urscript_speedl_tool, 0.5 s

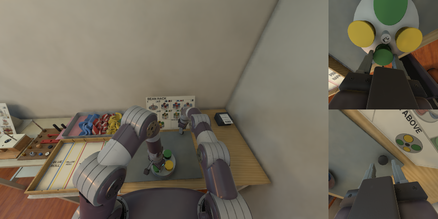R 154 797 588, 0 100 0, 60 0 80, 48. L -44 764 283, 0 100 0, 74 0 -67, 55. Base. Camera 865, 0 69 72, 100 0 0

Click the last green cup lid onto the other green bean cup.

speedl(in_tool([0.000, 0.001, 0.000, 0.00, 0.00, 0.00]), a=5) # right
rq_move(126) # right
speedl(in_tool([-0.003, 0.003, -0.051, 0.00, 0.00, 0.00]), a=5) # left
rq_move(134) # left
set_base([0.000, 0.000, 0.000])
